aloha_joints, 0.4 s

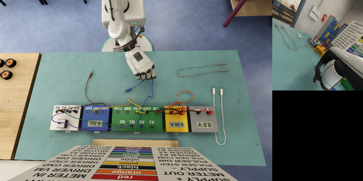R joints -5 14 131 -50 -31 46, 606 160 39, 22 16 -96, 82 51 27, 0, tips 24 58 155, 26 75 157, 10 64 89, -14 61 80, -31 60 72. Torso joints 495. Base. Camera 933 100 774, -32 -2 -95, 7 100 -5
[-0.082, 0.250, 2.286, -0.873, -0.534, 0.804, 0.00, 0.024, 0.058, 0.155, 0.026, 0.075, 0.157, 0.010, 0.064, 0.089, -0.014, 0.061, 0.080, -0.031, 0.060, 0.072, 0.495, 0.000, 0.000, 0.000]

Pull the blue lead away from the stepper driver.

[-0.161, 0.284, 2.234, -0.935, -0.495, 0.831, 0.00, 0.025, 0.064, 0.152, 0.027, 0.068, 0.154, 0.010, 0.064, 0.089, -0.015, 0.061, 0.079, -0.030, 0.060, 0.072, 0.495, 0.000, 0.000, 0.000]
